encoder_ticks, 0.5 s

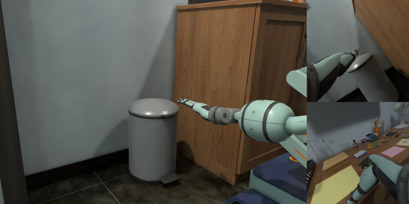R joints -8 75 54 122 76 -83 84, 447 -464 913, 55 51 -66, 67 -74 -1, 96, tips 15 -12 123, 21 106 124, 4 106 125, -13 107 122. L joints -14 14 -1 96 3 -6 12, 501 286 361, 61 -2 -80, -80 1 -61, 28, tips 56 -104 74, 26 -140 101, 5 -154 102, -18 -145 97. Torso joints 77. Camera -208 974 720, 79 -54 -27, -56 -83 2
1961,2903,2665,3431,2915,1104,2999,96,15,-12,123,21,106,124,4,106,125,-13,107,122,1886,2211,2035,3136,2085,1980,2180,28,56,-104,74,26,-140,101,5,-154,102,-18,-145,97,77

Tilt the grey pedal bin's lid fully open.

1961,2903,2665,3431,2915,1104,2999,96,15,-12,123,21,106,124,4,106,125,-13,107,122,2016,2182,1998,2800,2074,2181,2166,28,56,-104,74,26,-143,98,5,-154,102,-18,-145,97,77
